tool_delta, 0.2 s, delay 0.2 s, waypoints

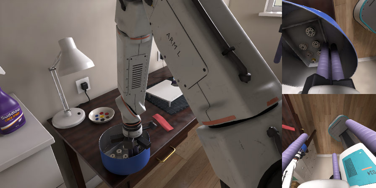R 450 206 502, 0 100 0, 100 0 1, 116. L -50 562 511, -1 100 0, 71 1 -70, 9. Camera 585, -2 48 88, 100 4 0

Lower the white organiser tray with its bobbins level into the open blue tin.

R500500500 L500500504499500499491
